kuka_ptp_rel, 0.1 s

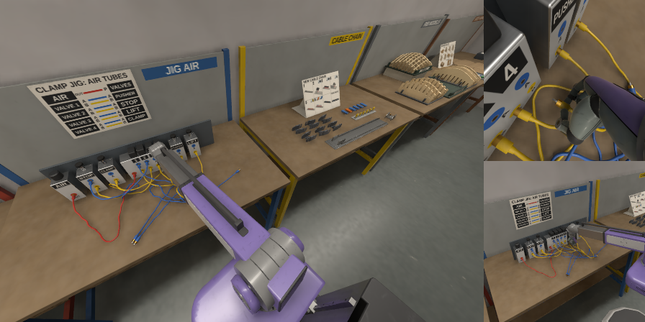R joints -2 82 226 -8 -74 111, 802 18 31, 29 47 -83, -17 -83 -53, 0, tips 18 37 102, 19 59 105, 7 32 70, -8 29 64, -17 31 56. Torso joints 708. Base. Camera 16 119 838, 51 -45 -73, -66 -75 0

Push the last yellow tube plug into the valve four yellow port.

PTP_REL {A1 0.23, A2 0.29, A3 11.3, A4 0.38, A5 -1.11, A6 -0.62}
SET_thumb({thumb_x -0.6, thumb_y -0.7, thumb_z 1.6})
